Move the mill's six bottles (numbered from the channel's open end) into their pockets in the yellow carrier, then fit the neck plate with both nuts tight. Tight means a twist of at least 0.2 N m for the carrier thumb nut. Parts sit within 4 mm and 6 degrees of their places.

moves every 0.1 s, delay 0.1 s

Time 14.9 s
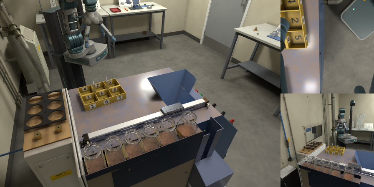C538 R439603511500600500532500595161t500407658i624500638m500593658r376500638e391562559

B547502540
B538502531
B528501522
R498499500 B516501511
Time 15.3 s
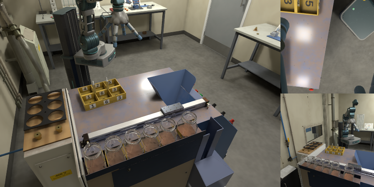C538 R473604514500600500520500598161t500407658i624500638m500593658r376500638e418562556

R497499499 B506500501
B502500492
B504500482
B508500472
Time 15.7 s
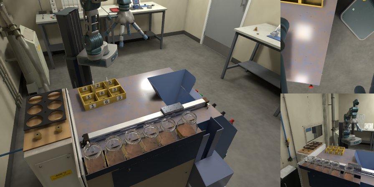C538 R477603514500600500519500598161t500407658i624500638m500593658r376500638e423562555

R500501500 B511500464
B514500455
B516500446
B518499439
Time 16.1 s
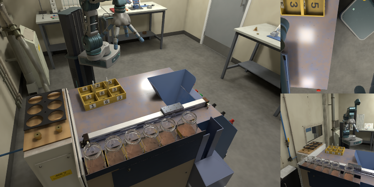C538 R472603505500600500529500596161t500407658i624500638m500593658r376500638e422562552

R500500499 B520499433
B522499429
B523499425
B524498421
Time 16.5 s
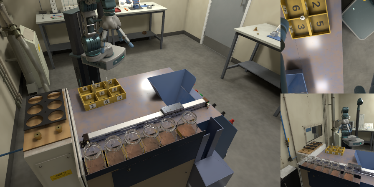C538 R459603491500600500547500588161t500407658i624500638m500593658r376500638e420562547

R499500500 B524498419
B524498420
B524498423
B523498425
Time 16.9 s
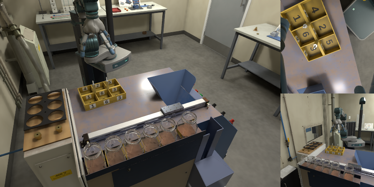C538 R439603477500600500567500574161t500407658i624500638m500593658r376500638e415562541

B522498429
B521499435
B519499442
R501500500 B516499448
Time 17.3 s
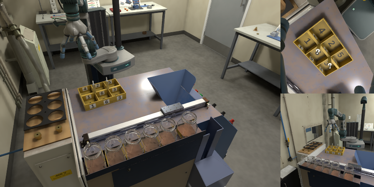C538 R420603469500600500582500557161t500407658i624500638m500593658r376500638e410562537

B513499455
B511499465
R501499500 B508499474
B505500484
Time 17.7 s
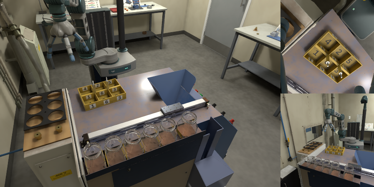C538 R406603466500600500589500545161t500407658i624500638m500593658r376500638e406562535

R501500500 B502500494
hold
hold
hold
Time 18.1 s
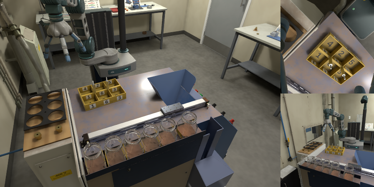C538 R404603466500600500591500542161t500407658i624500638m500593658r376500638e406562534

hold
R500500500500501500500
R500500499500503500500
R501500499499505500500
R502500498499509500500
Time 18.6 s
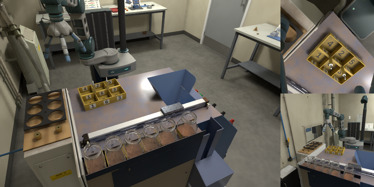C538 R404603466500600500591500541161t500407658i624500638m500593658r376500638e406562534

R502501498499512500500
R502501496499515501500
R503501496499518501500e508499500
R505501496498521500500e510498500
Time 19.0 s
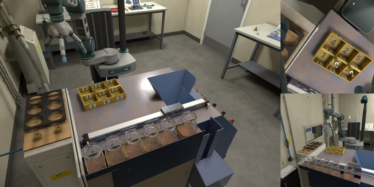C538 R405604465499600499597501525161t500407658i624500638m500593658r376500638e406561534

R506501495497524500500e509499501
R506501495497526500500e509499501
R507502496497528499500e511499501
R510503495497531498500e512500502
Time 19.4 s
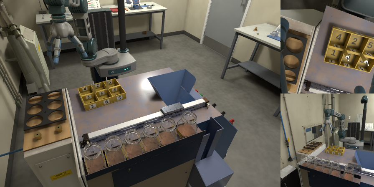C538 R407604463498600495599501490161t500407658i624500638m500593658r376500638e410561534

R511503496497533498500
R512503496497534498500
R513504497496535497500
R515504497496537496500
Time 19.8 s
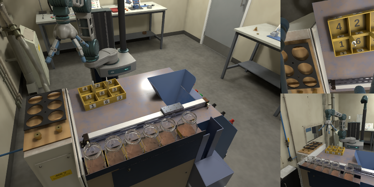C538 R411606461498600492583497445161t500407658i624500638m500593658r376500638e416561535

R517504498496538496500e519501505
R518505499496538495500
R519506500496538494500
R520506501497538493500
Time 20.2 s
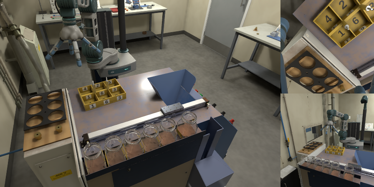C538 R418608460498599486541488410161t500407658i624500638m500593658r376500638e424561538

R522506502497537493500e520502507
R521506503497537493500e526502507
R523506503497536492500e523503509
R523506504497535492500e519504509
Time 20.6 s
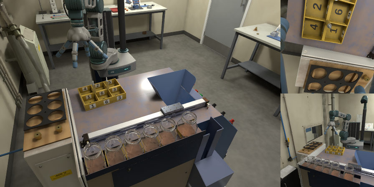C538 R427610460499598482485482403161t500407658i624500638m500593658r376500638e433562541

R521506505497533491500e519504510
R522507505498532491500e518503510
R521506505498530491500e517503509
R519506505499528492500e516504509
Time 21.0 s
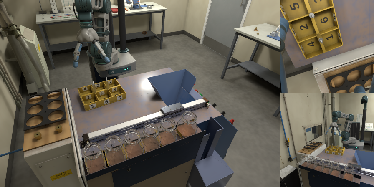C538 R437613462502598478438484423161t500407658i624500638m500593658r376500638e442564546

R518506506499525492500e515504509
R517505506499523493500e514503508
R515505505499520493500e512503507
R513504505500517494500e510502506
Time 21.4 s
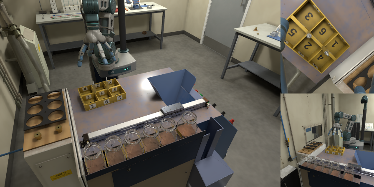C538 R445615465504597475410492456161t500407658i624500638m500593658r376500638e450566550

R510503504500514495500e509502505
R509503503500511496500e507501505
R507502502500508497500e505501504
R504501502500505498500e503501502
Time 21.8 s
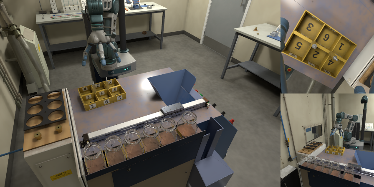C538 R449617466505596474404498474161t500407658i624500638m500593658r376500638e453566552

R501501501500503499500e502501501
hold
hold
R506500497500499500500
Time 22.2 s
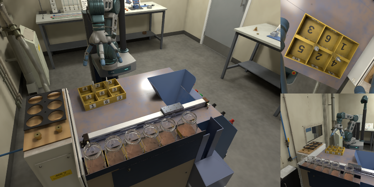C538 R450617467505596473402500479161t500407658i624500638m500593658r376500638e454567553

R513501494499498500500
R525501488499497499500
R535501483498495499500
R542502478498494500500
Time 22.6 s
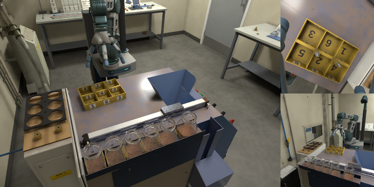C538 R456617464507596473403500477161t500407658i624500638m500593658r376500638e455566551

R547503476498494500500
R550503475497494499500
R549502475496494499500
R549501476495495499500
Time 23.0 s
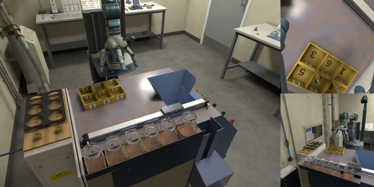C538 R475618454510595471405500468161t500407658i624500638m500593658r376500638e459562544

R550501476495497498500
R550500475493500497500
R549500475491502497500
R550498475489505497500
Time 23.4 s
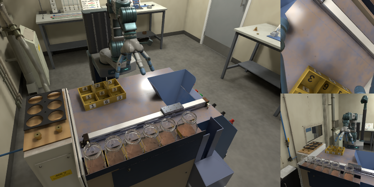C538 R496619444513593466406500465161t500407658i624500638m500593658r376500638e465561534

R550497475488507496500t500506500m500494500
R549497476487509496500t500512500m500488500
R549497476486510497500t500511500m500489500
R550496476485510497500t500511499m500489499
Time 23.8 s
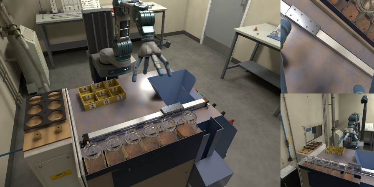C538 R517618433514586451403500474155t500413658i624500638m500587658r376500638e476562529

R551497475485510497500t500511500m500489500
R549497474485510498500t500511500m500489500
R548499473485510499500t500512500m500488500
R543505469485509499500t500511500m500489500
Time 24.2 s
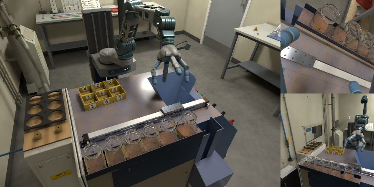C538 R538617422508574434401500488126t500428658i624500638m500573658r376500638e493567523

R535513464485508499500t500512500m500489500
R521520462487505500500t500512500m500489500
R510523464489502500500t500512500m500489500
R502518473492500500500t500506500m500488500
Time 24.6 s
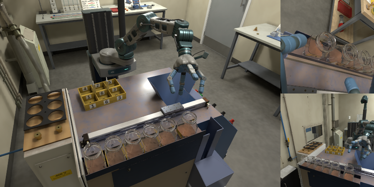C538 R553621408500561421400500500098t500443658i624500638m500560658r376500638e511581513

R500512483t500505500m500495500
R499505492498500500500t500504500m500495500
Rt500503499m500495499
R499500499t500509498i498500502m500485497r502500502
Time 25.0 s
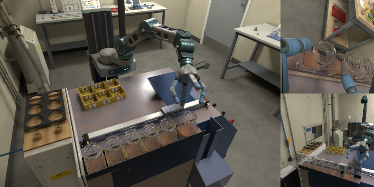C538 R553627399500555416400500500079t500452658i624500638m500550658r376500638e513586509

Rt500503499i499500500m500495499r501500500
Rt500498501m500502501
R500500500i501500499r499500499
R500501500m500504501
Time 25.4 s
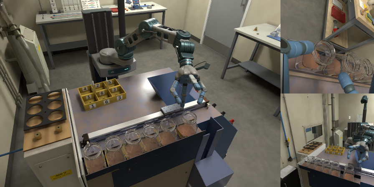C538 R553627399500555416400500500069t500456657i623500639m500543657r377500639e513586509

R500504496
R499508491
R499513485
R499516482
